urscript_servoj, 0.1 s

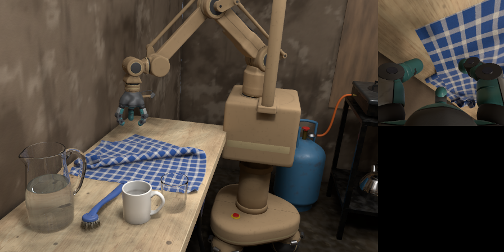R joints -40 52 134 2 87 -73, 516 418 96, 3 6 -100, -40 92 4, 64, tips 0 -43 120, 36 21 120, -36 21 120. Torso joints 64. Camera -14 1713 592, 20 -91 -35, -97 -23 4
servoj([-0.7017, 0.9004, 2.3370, 0.0266, 1.5099, -1.2753])
rq_move(133)
set_thumb([0.000, -0.043, 0.120])
set_index([0.036, 0.021, 0.120])
set_middle([-0.036, 0.021, 0.120])
set_torso([0.064])

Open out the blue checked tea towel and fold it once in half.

servoj([-0.6713, 0.8769, 2.3742, 0.0043, 1.5632, -1.3782])
set_thumb([0.000, -0.042, 0.120])
